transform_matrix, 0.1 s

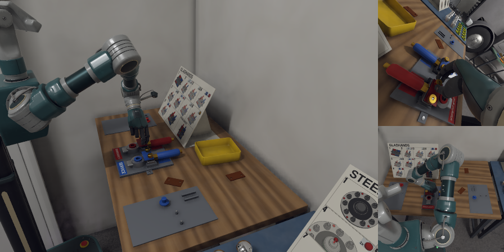R 440 -144 945, -2 -3 -100, -19 -98 3, 12, tips 16 33 124, 24 60 125, 7 60 126, -10 43 56, -22 42 50. Base. Camera 51 -1087 1530, 49 74 -46, 83 -56 -1
matrix: 0.982 -0.188 -0.017 0.440 -0.188 -0.982 -0.026 -0.144 -0.012 0.029 -1.000 0.945; gripper: 0.012; thumb: 0.016 0.033 0.124; index: 0.024 0.060 0.125; middle: 0.007 0.060 0.126; ring: -0.010 0.043 0.056; little: -0.022 0.042 0.050
base: 0.000 0.000 0.000

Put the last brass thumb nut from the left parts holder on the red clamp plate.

matrix: 0.992 -0.127 -0.016 0.439 -0.128 -0.991 -0.026 -0.144 -0.013 0.028 -1.000 0.945; gripper: 0.000; thumb: 0.016 0.035 0.124; index: 0.024 0.059 0.125; middle: 0.007 0.059 0.126; ring: -0.011 0.043 0.056
